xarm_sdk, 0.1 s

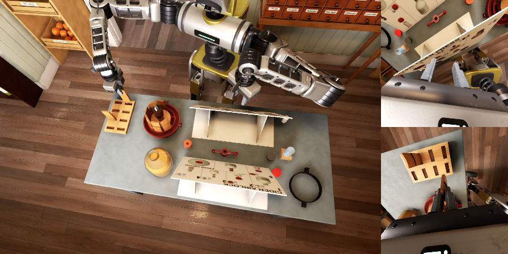R 425 -307 1030, 1 0 -100, -93 -36 0, 8. L 280 235 1182, 0 1 -100, -38 -93 -1, 40. Base. Camera 716 323 1922, -30 -24 -92, -50 86 -7
right.set_servo_cartesian([424.7, -307.3, 1029.6, -179.8, -0.3, -69.2])
right.set_gripper_position(60)
left.set_servo_cartesian([279.6, 234.7, 1181.6, -179.6, 0.2, -22.3])
left.set_gripper_position(307)
base.move(0.0, 0.0, 0.0)

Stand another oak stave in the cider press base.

right.set_servo_cartesian([393.4, -275.0, 1030.6, -179.9, 0.0, -69.3])
right.set_gripper_position(0)
left.set_servo_cartesian([279.5, 234.7, 1181.6, -179.6, 0.2, -22.3])
base.move(-0.1, 0.0, 0.0)
